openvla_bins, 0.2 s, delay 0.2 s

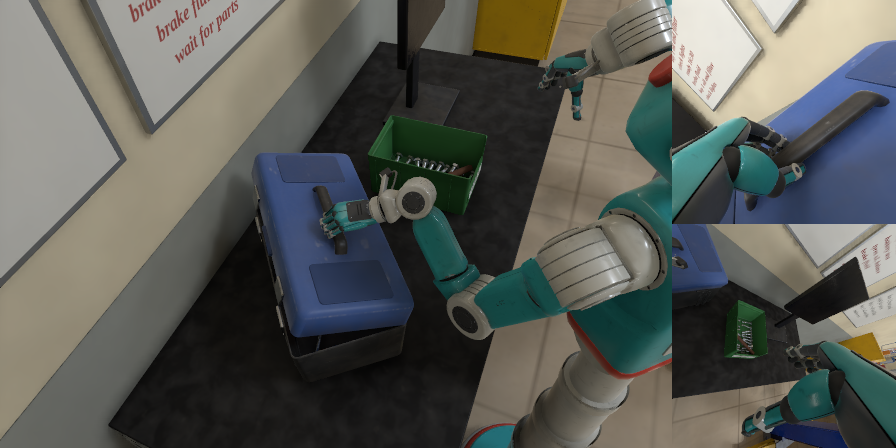R 323 -179 723, 9 64 77, -34 -70 63, 63, tips 10 -8 81, 14 69 82, 3 70 83, -8 70 80, -19 69 68. L -5 -1 887, -43 38 82, 89 6 44, 14, tips 10 -18 81, 11 -43 82, 3 -42 82, -8 -40 80, -18 -44 72. Camera 1902, -9 -64 -77

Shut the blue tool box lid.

128 128 128 128 128 128 255 128 128 128 128 128 128 128 128 128 128 128 128 128 128 128 123 135 133 134 142 115 0 128 128 128 128 128 128 128 128 128 128 127 128 127 129 128
